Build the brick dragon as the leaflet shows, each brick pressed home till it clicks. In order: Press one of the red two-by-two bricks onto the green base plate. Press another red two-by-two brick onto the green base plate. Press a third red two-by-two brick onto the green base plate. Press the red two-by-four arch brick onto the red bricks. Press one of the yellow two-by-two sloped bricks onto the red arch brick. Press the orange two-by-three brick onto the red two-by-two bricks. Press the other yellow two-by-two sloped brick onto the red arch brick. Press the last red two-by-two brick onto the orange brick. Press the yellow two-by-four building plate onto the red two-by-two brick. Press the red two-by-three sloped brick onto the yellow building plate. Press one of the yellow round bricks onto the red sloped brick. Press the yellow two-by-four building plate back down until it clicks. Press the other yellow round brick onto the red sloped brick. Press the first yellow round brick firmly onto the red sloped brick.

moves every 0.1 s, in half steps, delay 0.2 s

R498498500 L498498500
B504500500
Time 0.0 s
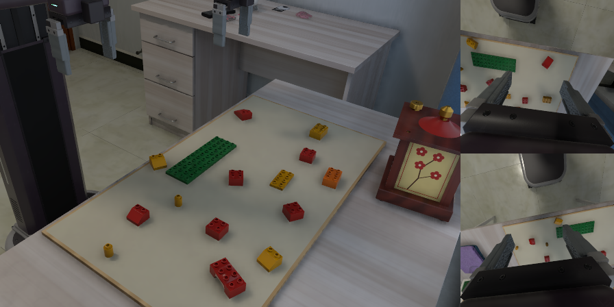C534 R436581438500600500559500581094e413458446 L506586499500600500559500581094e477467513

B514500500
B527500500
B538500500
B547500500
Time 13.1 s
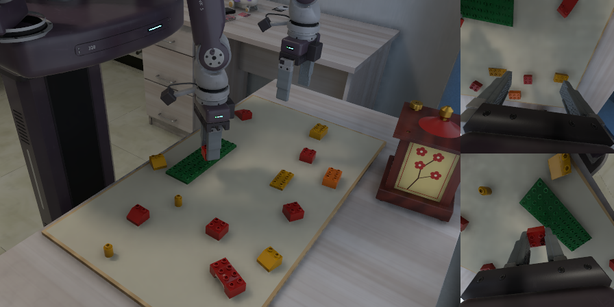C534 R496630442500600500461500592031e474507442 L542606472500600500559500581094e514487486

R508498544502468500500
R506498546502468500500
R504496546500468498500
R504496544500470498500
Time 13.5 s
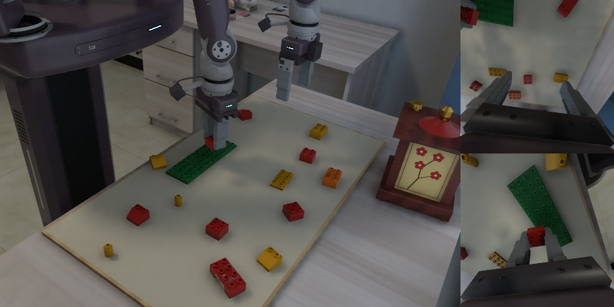C534 R498630452499600500439500580031e474508449 L542606472500600500559500581094e514487486

R504500542502472500500
R504508536502474500500
R503514526500480500500
R501522516500488500500
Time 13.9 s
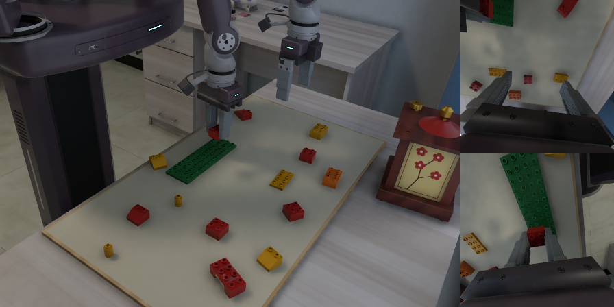C534 R499631463500600500421500562031e474509455 L542606472500600500559500581094e514487486

R500530508
R500526502
R498516500
hold
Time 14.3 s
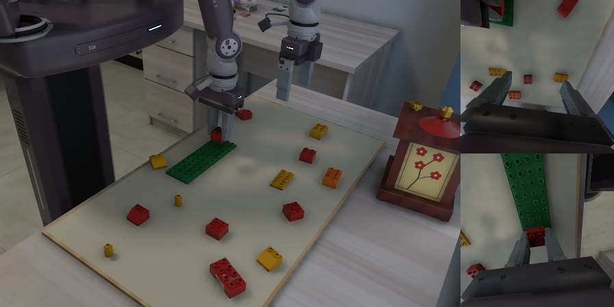C534 R500636465499600500418499557031e475515457 L542606472500600500559500581094e514487486

R498500500
hold
hold
hold
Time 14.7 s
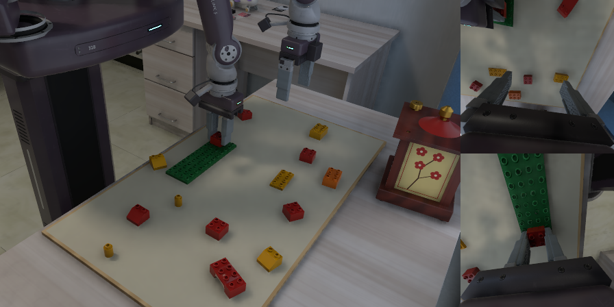C534 R500638465500600500418500558031e475516458 L542606472500600500559500581094e514487486

R498500498
R496502496
R496502496
hold
R498500498
hold
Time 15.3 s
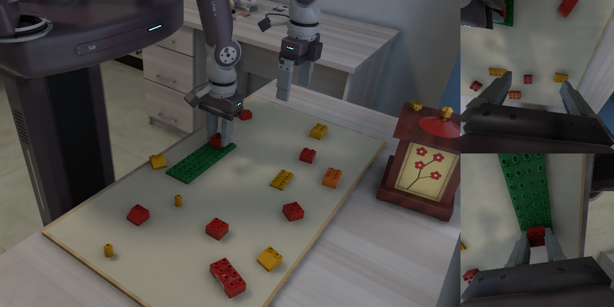C534 R500639465500600500418500558031e476516457 L542606472500600500559500581094e514487486

hold
hold
R498498500500498498500
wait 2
R498500500
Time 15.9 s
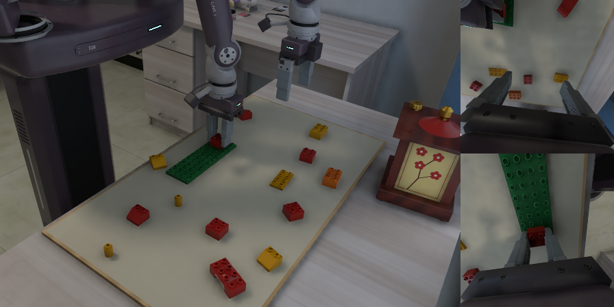C534 R500639465500600500418500557031e475516457 L542606472500600500559500581094e514487486

R498502500
R498502500
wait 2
R496504500
R496510500
R496512502
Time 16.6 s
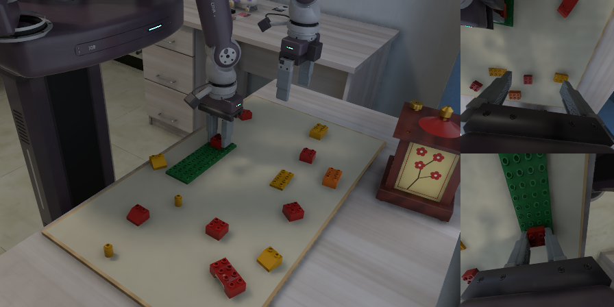C534 R500639465500600500418500557031e476517457 L542606472500600500559500581094e514487486

R496514500
R496516500
hold
hold
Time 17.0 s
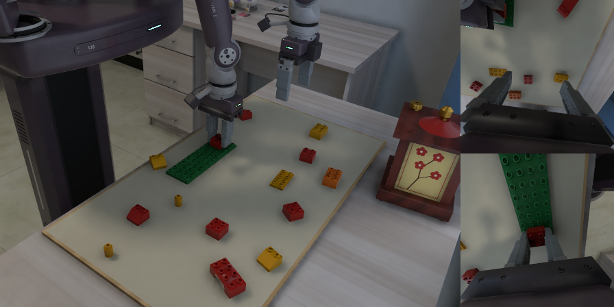C534 R500639465500600500418500557031e476517457 L542606472500600500559500581094e514487486

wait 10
R496512500
R496508500
R496506502
hold
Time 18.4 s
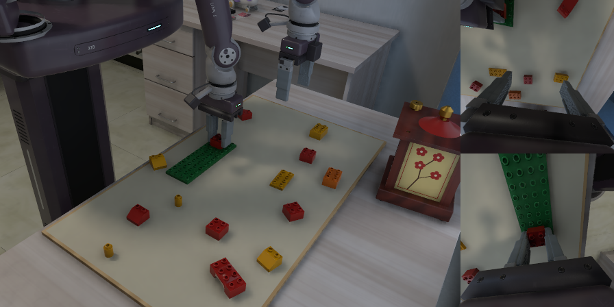C534 R500639465500600500418500557031e476517457 L542606472500600500559500581094e514487486

R498504500
R498504498
hold
R496504496 L498500500
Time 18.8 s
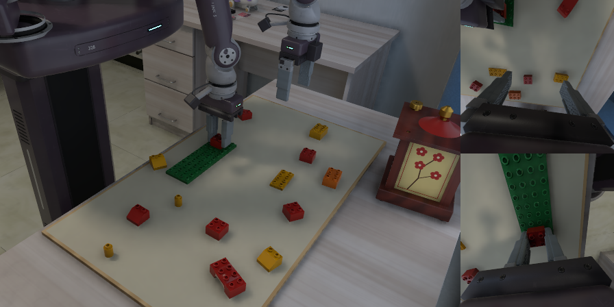C534 R500639465500600500418500557031e476517457 L542606472500600500559500581094e514487486

hold
R494504496
R492506498
hold
